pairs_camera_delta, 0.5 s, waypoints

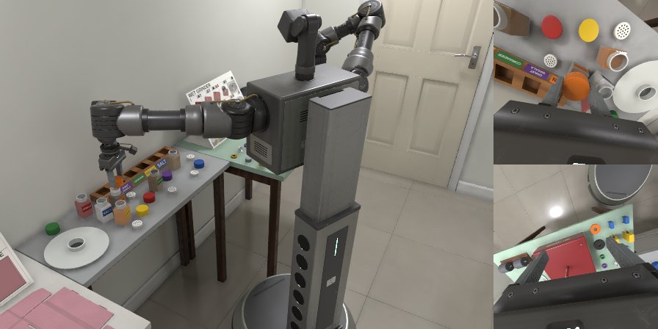R 298 -278 1918, -1 86 51, -59 41 -70, 110. L -498 61 1596, 1 86 51, -25 49 -83, 46. Base. Camera 996, 0 -86 -51

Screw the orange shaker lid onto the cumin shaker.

R: position x=+0 y=+0 z=+0 | L: position x=-11 y=+2 z=-2 rotation rx=-0.1 ry=-0.6 rz=+0.1 grip=-12 | base forward=+0 left=+0 turn_left=+0.0
